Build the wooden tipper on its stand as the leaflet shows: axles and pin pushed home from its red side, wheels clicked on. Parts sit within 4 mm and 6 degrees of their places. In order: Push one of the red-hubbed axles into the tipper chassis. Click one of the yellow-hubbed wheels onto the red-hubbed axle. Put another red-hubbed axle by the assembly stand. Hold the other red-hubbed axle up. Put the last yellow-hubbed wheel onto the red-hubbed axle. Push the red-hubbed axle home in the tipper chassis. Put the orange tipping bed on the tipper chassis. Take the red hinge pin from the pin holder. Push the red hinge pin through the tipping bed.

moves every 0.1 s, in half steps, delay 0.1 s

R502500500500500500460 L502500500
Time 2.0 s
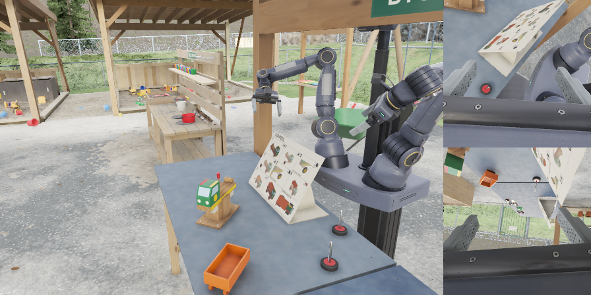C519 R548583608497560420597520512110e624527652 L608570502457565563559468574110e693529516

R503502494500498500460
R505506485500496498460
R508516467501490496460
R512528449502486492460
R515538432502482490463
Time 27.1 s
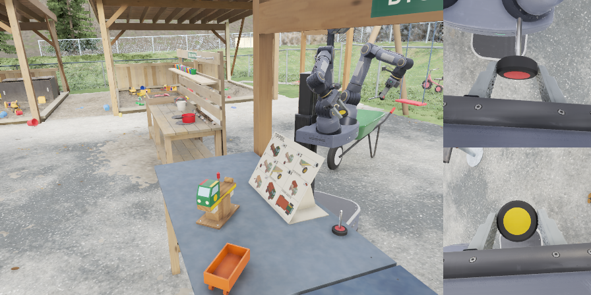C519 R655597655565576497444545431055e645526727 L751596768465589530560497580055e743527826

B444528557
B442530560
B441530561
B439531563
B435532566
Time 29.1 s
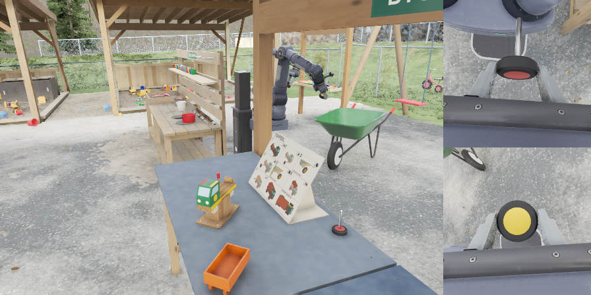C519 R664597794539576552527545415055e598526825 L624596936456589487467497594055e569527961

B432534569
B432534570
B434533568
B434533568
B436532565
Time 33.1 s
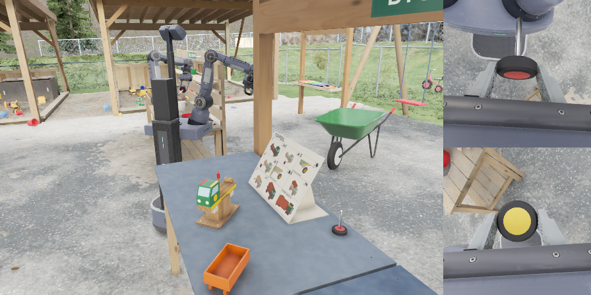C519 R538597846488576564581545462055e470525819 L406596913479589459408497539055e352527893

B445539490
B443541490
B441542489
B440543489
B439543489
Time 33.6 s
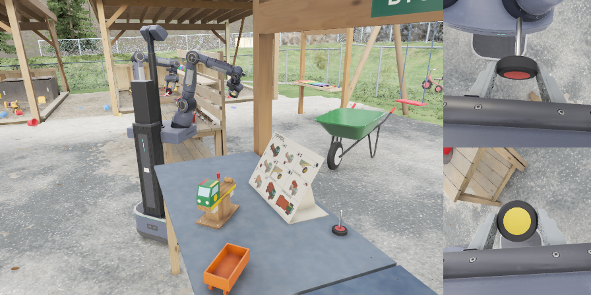C519 R507597824491576565579545459055e437525798 L378596895478589460410497543055e323527877

B437544489
B436545488
B436546488
B436546488
B435546489
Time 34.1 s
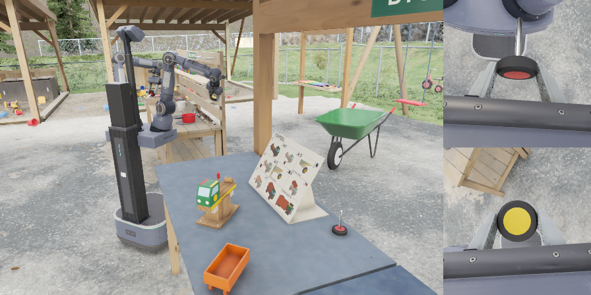C519 R472597800493576565577545456055e401526777 L346596877476589461411497546055e289527860

B437545489
B437545489
B438544488
B439543489
B441542489
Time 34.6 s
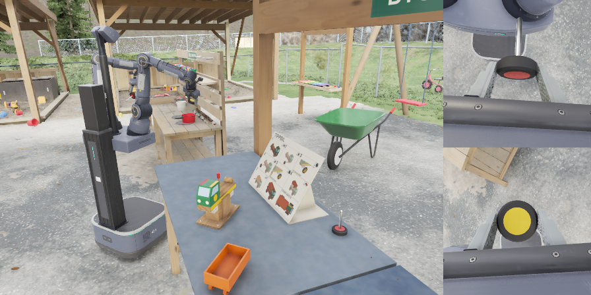C519 R436597777496576565576545452055e364526757 L313596859475589462413497550055e256527845

B444540490
B447538490
B450535491
B453533492
B455531492
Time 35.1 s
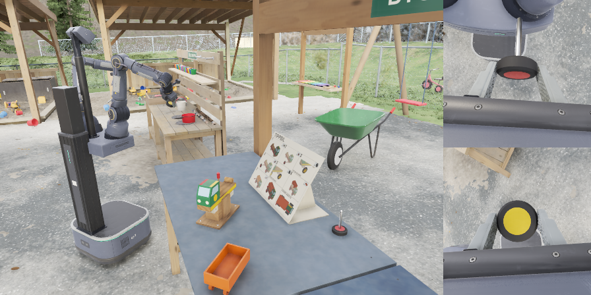C519 R404597759498576565574545450055e333526742 L284596845474589463415497553055e228527834

B459529493
B463527493
B466524494
B470521494
B474518496
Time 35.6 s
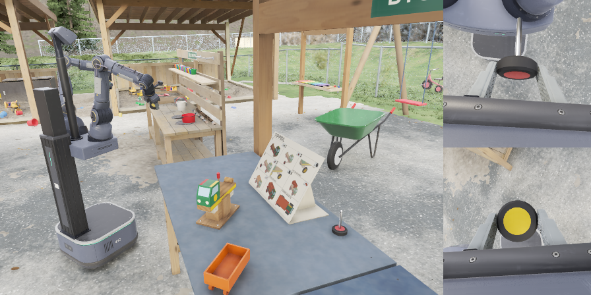C519 R381597747500576565573545448055e311526732 L263596836473589463417497555055e208527826

B479515496
B483511497
B488508498
B493505499
hold
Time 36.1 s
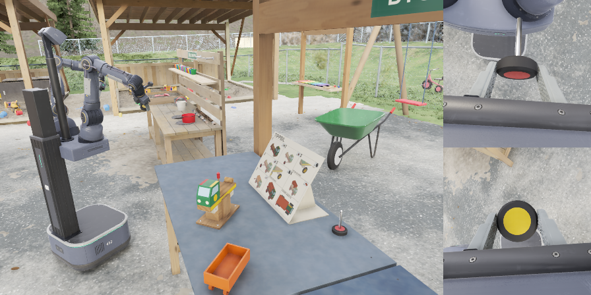C519 R370597742501576566572545447055e301526728 L253596832472589464417497556055e200527823

hold
hold
hold
hold
hold
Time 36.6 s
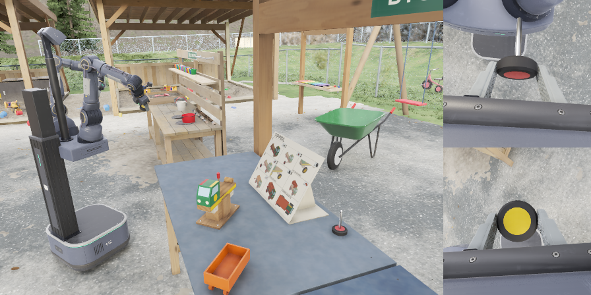C519 R370597742501576565572545447055e301526728 L254596832472589464417497556055e200527823

B499498500
B496495501
B494492501
B491488502
B489485502
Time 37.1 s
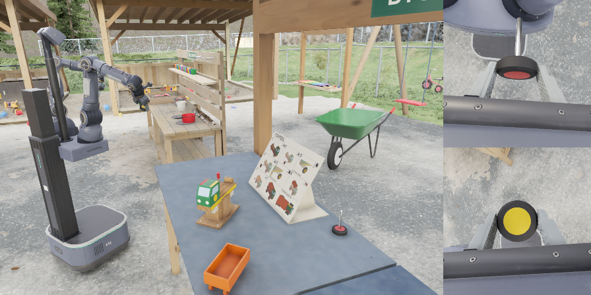C519 R371597739501576565572545447055e302526725 L254596829472589463417497556055e200527819

B486482503
B484478503
B482475504
B480472504
B478470504
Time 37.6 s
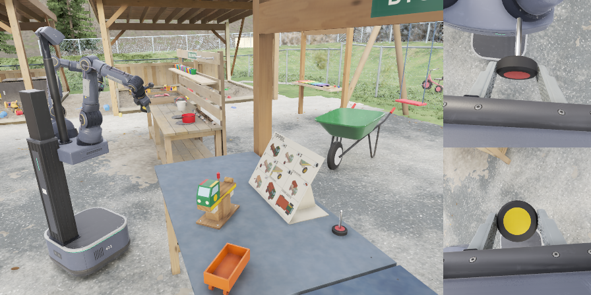C519 R376597727500576565573545448055e307526712 L258596815473589463416497555055e204527805

B475466505
B472463506
B471460506
B469458506
B467455506
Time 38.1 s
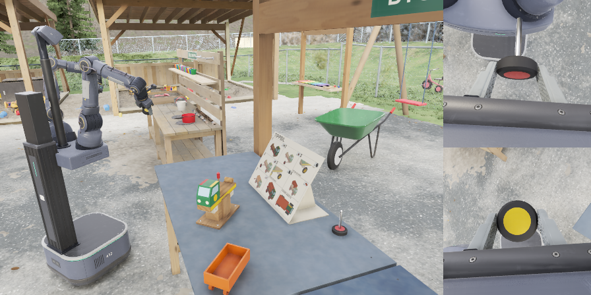C519 R384597707498576565574545450055e316526691 L264596793473589463415497553055e211527782

B465452507
B465451507
B462448508
B461447508
B460445508
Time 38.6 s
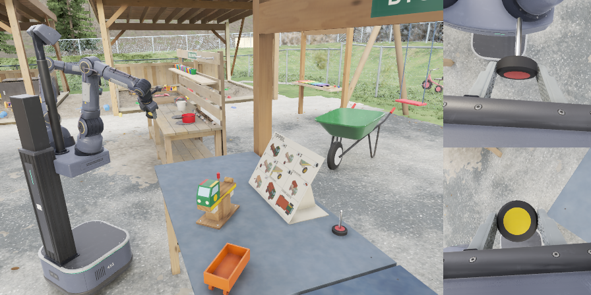C519 R396597680497576565575545452055e328526663 L274596764474589462414497551055e221527751

B459443508
B457441509
B456439509
B455439509
B454437509
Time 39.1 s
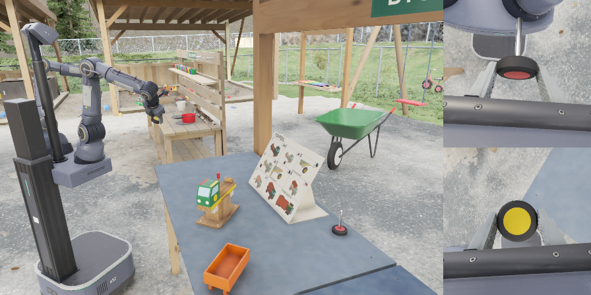C519 R411597650495576565577545454055e343526630 L286596729476589461412497548055e233527715

B454437509
B454437509
B453436510
B452434510
B453435509
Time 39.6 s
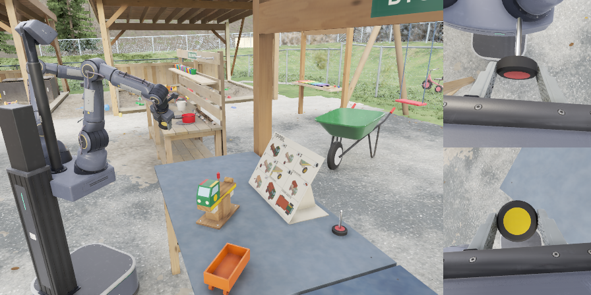C519 R427597617492576565578545457055e361526596 L300596692477589460411497545055e248527677

B453434509
B453435510
B454437510
B454437509
B454437509
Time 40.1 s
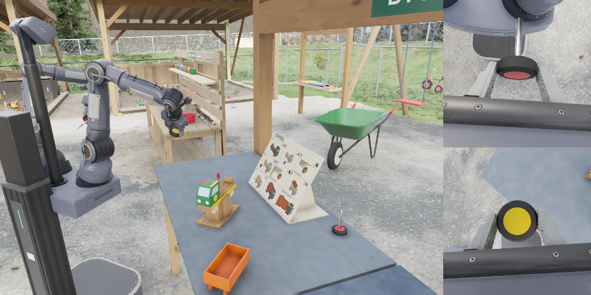C519 R445597585490576565579545459055e379526561 L316596656478589460409497542055e264527638

B454437509
B456439509
B456440509
B458442509
B459443509
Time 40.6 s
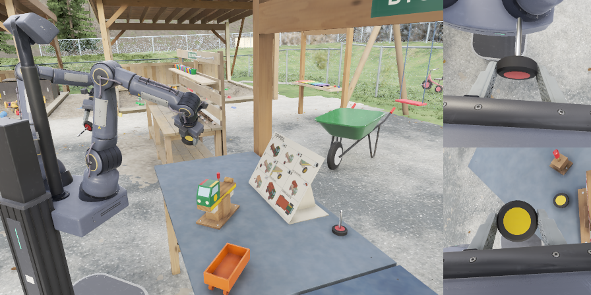C519 R464597555488576564581545462055e398526529 L332596622480589459408497539055e280527603

B460444508
B460446508
B463449507
B465452507
B466453507
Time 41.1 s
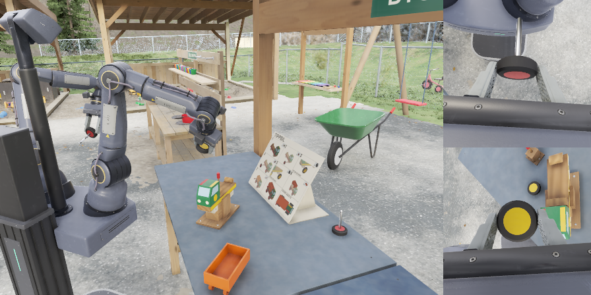C519 R480597530486576564582545464055e416526502 L346596593481589458407497536055e296527572

B468457506
B469458506
B472462506
B474464506
B477468505
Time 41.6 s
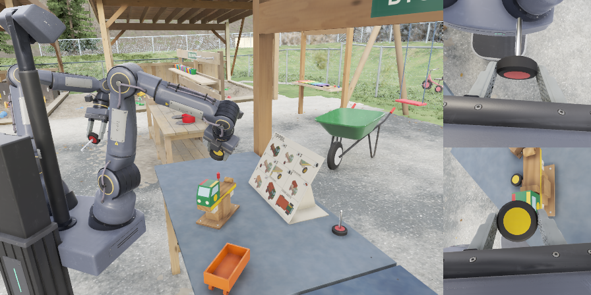C519 R493597511485575564583545466055e429526481 L358596570482589458406497534055e308527549

B478470504
B480474504
B482477503
B485480503
B488483502
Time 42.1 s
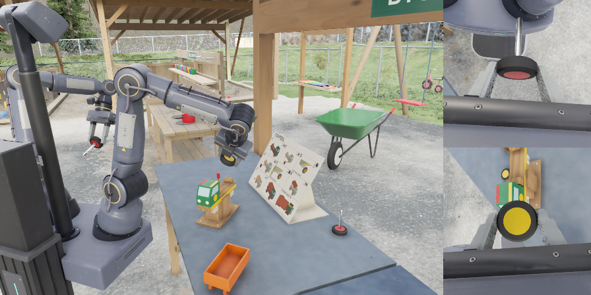C519 R502597498484576564583545467055e438526468 L366596556482589458406497533055e316527534

B490486502
B492489502
B495492501
hold
hold
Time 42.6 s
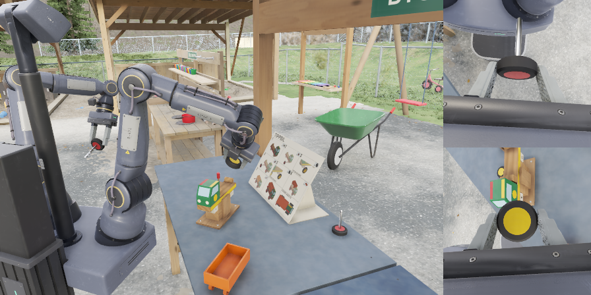C519 R505597494484576564583545468055e442526464 L369596551482589458406497533055e319527529

hold
hold
hold
hold
R498502500499502504500 L504504499500496500500
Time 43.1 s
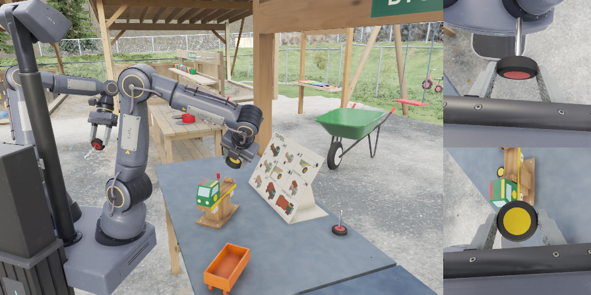C519 R505597494484576563583545467055e442526464 L369596552482589458406497533055e319527529

R495508503498504508500 L513510496498492500500
R495518507495506513500 L530520493496486499500
R492524509494508519500 L542528494494478499500
R492532511493510525500 L556538492493470497500
R489540514492512529500 L567544492491466496500
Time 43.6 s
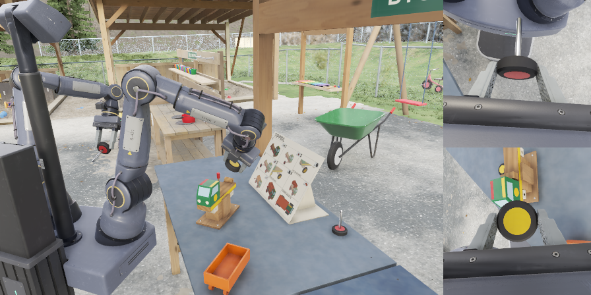C519 R504602496477575562574555461055e446527461 L378602551490587452402499518055e325528533

R489542516492514533500 L571548491491464496500
R489542516490516533500 L573548492493464497500
R489542514490516533500 L573548490493462497500
R489542514490514533500 L573548490491462496500
R489542516492514533500 L571548491491464496500
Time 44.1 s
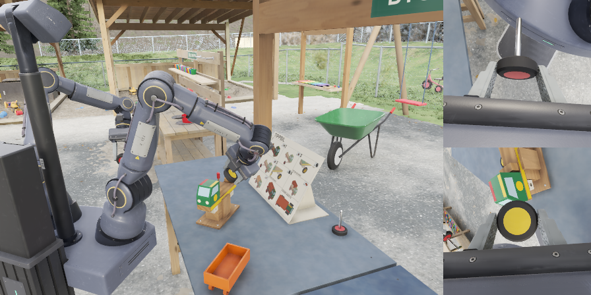C519 R502614501463571559549570447055e457532456 L397615548509583445401501485055e335531540

R490544519492514533500 L571548493491464496500
R490548520492516533500 L571548493491462496500
R490552522490514531500 L569546493491462496500
R489558524490514531500 L567546492493464497500
R488566528490514533500e565552488 L569548493493462497500
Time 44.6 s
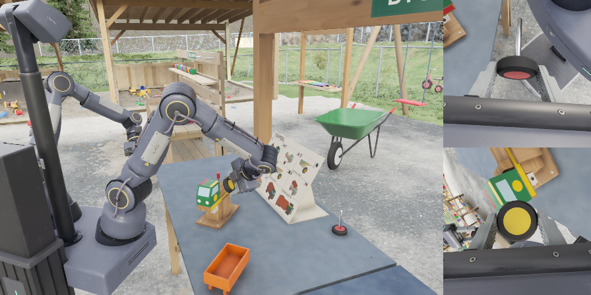C519 R500628507450563560519575437055e472541454 L416628547529578444411500454055e346536546

R490568531492516533500 L567548492491464496500
R490570533492516533500 L567548490491462496500
R492570533490514533500 L567548492491462496500
R490568533490514533500 L564546494493464497500
R490570533490516533500 L564548494491464496500
